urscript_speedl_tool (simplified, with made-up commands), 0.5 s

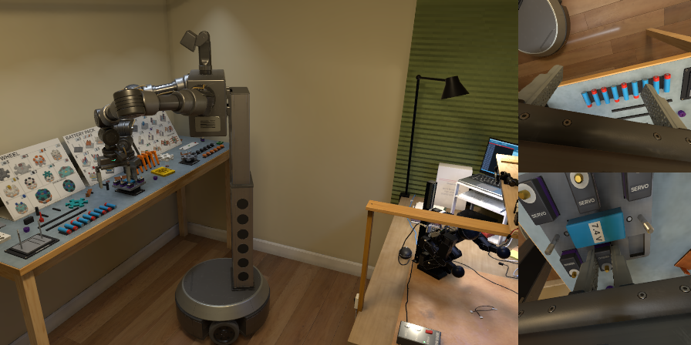R -665 837 2071, 6 99 14, -90 0 43, 19. L -621 697 1677, 0 100 0, -79 0 -61, 110. Base. Camera 900, 0 36 93, 100 0 0

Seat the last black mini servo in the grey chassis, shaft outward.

right: speedl(in_tool([0.000, -0.001, -0.001, 0.00, -0.01, 0.00]), a=5)
right: rq_move(186)
left: speedl(in_tool([0.000, 0.000, 0.000, 0.00, 0.00, 0.00]), a=5)
left: rq_move(0)
set_base([0.000, 0.000, 0.000])
